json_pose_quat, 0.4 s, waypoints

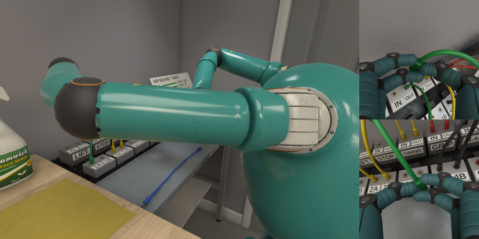R 522 -2 969, 82 7 -57, -5 -98 -18, 0, tips 0 -10 130, 12 10 131, -12 -2 126. L 734 137 1094, 62 -65 -44, -52 -76 39, 0, tips 0 8 129, 12 -11 131, -12 0 126. Base. Camera 62 621 1262, 44 -83 -33, -88 -48 3
{"right": {"position": [0.522, -0.002, 0.969], "rotation": [0.070, -0.883, 0.062, -0.460], "gripper": 0.000, "thumb": [0.000, -0.010, 0.130], "index": [0.012, 0.010, 0.131], "middle": [-0.012, -0.002, 0.126]}, "left": {"position": [0.734, 0.137, 1.094], "rotation": [0.310, 0.836, -0.154, 0.426], "gripper": 0.000, "thumb": [0.000, 0.008, 0.129], "index": [0.012, -0.011, 0.131], "middle": [-0.012, 0.000, 0.126]}, "base": [0.000, 0.000, 0.000]}

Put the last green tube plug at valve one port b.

{"right": {"position": [0.543, 0.028, 0.975], "rotation": [0.116, -0.821, 0.168, -0.533], "gripper": 0.001, "thumb": [0.000, 0.004, 0.120], "index": [0.012, -0.006, 0.123], "middle": [-0.012, -0.005, 0.124]}, "left": {"position": [0.738, 0.136, 1.022], "rotation": [0.314, 0.831, -0.149, 0.434], "thumb": [0.000, 0.000, 0.124], "index": [0.012, 0.002, 0.126], "middle": [-0.012, -0.001, 0.127]}}
